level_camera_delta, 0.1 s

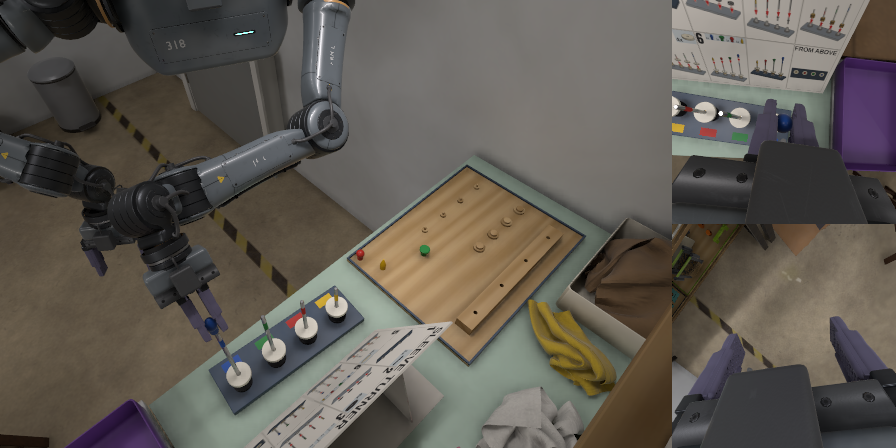R -474 764 521, 3 97 -25, -99 0 -12, 94. L -207 612 299, 38 78 -49, -79 0 -61, 17. Base. Camera 1632, -2 77 64, 100 2 0

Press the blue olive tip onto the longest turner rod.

R500500500 L502510500500500500483 B500500500
